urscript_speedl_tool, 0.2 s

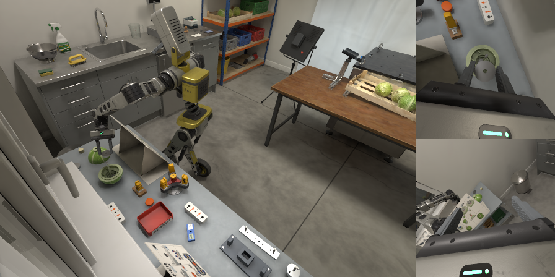R -335 556 1541, -71 50 -50, -29 43 85, 110. L -515 868 872, 14 81 -56, -97 0 -24, 45. Base. Camera 1041, 3 65 76, 100 -4 0

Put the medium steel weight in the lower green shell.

speedl(in_tool([0.000, 0.000, 0.000, 0.00, 0.00, 0.00]), a=5) # right
rq_move(0) # right
speedl(in_tool([0.011, 0.001, 0.012, 0.00, 0.00, 0.00]), a=5) # left
rq_move(173) # left
set_base([0.000, 0.000, 0.00])
